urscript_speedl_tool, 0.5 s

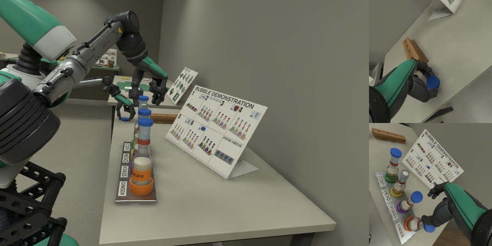R -92 161 683, -1 100 0, 69 1 72, 56, tips 15 11 124, 24 82 125, 7 83 125, -10 41 63, -21 39 56. L -289 415 1288, 0 100 0, -100 0 -6, 34, tips 15 -22 124, 24 -72 125, 6 -71 125, -10 -40 63, -21 -39 57. Base. Camera 1231, 4 30 95, 99 -12 0

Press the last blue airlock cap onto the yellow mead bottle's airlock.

speedl(in_tool([-0.084, -0.055, 0.008, -0.02, -0.02, 0.32]), a=5) # right
rq_move(105) # right
set_thumb([0.000, 0.000, 0.000]) # right
set_index([0.000, 0.000, 0.000]) # right
set_middle([0.000, 0.000, 0.000]) # right
set_ring([0.000, 0.000, 0.000]) # right
set_little([-0.001, 0.000, 0.007]) # right
speedl(in_tool([0.000, 0.001, -0.052, 0.00, 0.00, 0.00]), a=5) # left
rq_move(204) # left
set_thumb([0.000, 0.000, 0.000]) # left
set_index([0.000, 0.003, 0.000]) # left
set_middle([0.000, 0.000, 0.000]) # left
set_ring([0.000, 0.000, -0.009]) # left
set_little([-0.001, -0.001, -0.006]) # left
set_base([0.000, 0.000, 0.000])
